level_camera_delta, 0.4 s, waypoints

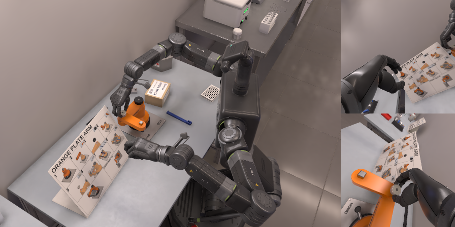R -156 1214 1139, 0 100 0, -61 0 -79, 26, tips 13 25 124, 24 66 125, 6 66 125, -10 40 61, -21 40 55. L -70 1051 776, -49 85 21, 78 53 -33, 30, tips 15 -24 124, 24 -69 126, 6 -69 125, -10 -40 66, -22 -40 59. Base. Camera 1423, 5 73 69, 100 -7 0

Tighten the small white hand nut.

R501499499499566500485t506527492i498485495m500487494r500500497l500501497 L500500499500500500500t500500501i501500500m500500500r500500500l500500500 B500500500
